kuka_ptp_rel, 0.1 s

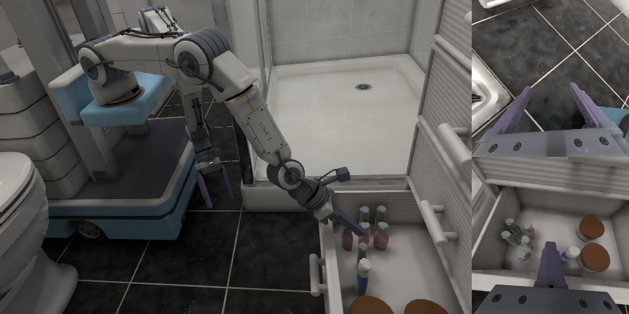R joints 25 79 74 -58 -21 -144, 885 -392 237, 66 2 -75, 2 -100 0, 0. L joints -60 88 112 -1 -55 -154, 483 -170 128, 28 -51 -81, -60 -75 27, 80. Torso joints 235. Camera 765 -939 856, -21 79 -57, 98 15 -15

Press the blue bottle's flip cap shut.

; hold
